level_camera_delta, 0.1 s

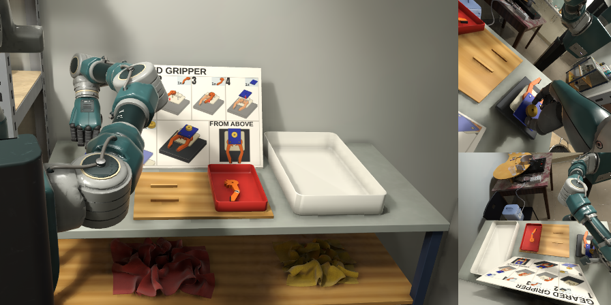R -316 571 1240, 0 100 0, 20 0 -98, 17, tips 16 24 125, 15 69 126, 6 43 74, -10 41 65, -22 40 59. Base. Camera 656, 3 41 91, 100 -7 0

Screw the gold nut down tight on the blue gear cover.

R501501501501500499499t500500500i500500500m500500500r500500500l501499501 B500500500
